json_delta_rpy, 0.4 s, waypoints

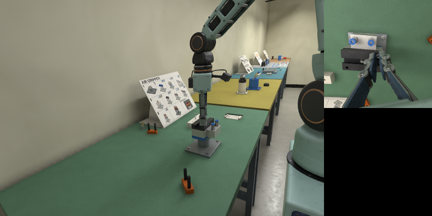R 375 -101 144, 1 0 -100, -31 95 0, 8. Base. Camera 115 488 400, 58 -76 -30, -80 -59 -8

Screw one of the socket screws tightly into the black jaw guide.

{"arm": {"position": {"x": -0.7, "y": 0.8, "z": 0.0}, "rotation": {"roll": 0.3, "pitch": 0.3, "yaw": -0.2}, "grip": 0.13}, "base": {"forward": 0.1, "left": 0.1, "turn_left": 0.0}}
